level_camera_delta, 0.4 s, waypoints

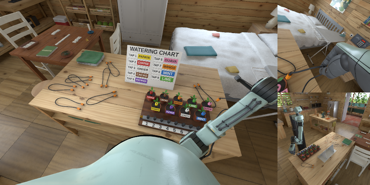R 564 501 316, 8 99 11, 94 -12 33, 0, tips 19 48 149, 23 61 150, 8 54 76, -13 52 68. Base. Camera 1548, 0 79 61, 100 0 0

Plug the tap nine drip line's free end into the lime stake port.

R506522492500515506500t501511496i501490496m500500500r500499500
